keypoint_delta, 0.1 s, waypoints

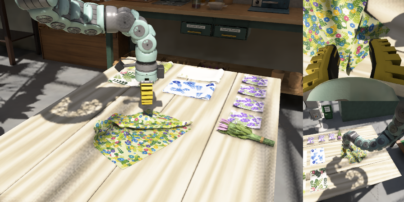R -11 420 892, 1 100 1, -8 -1 100, 47. Camera 513, 1 44 90, 100 -2 0

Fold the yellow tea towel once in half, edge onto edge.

R443519521477499505523500491
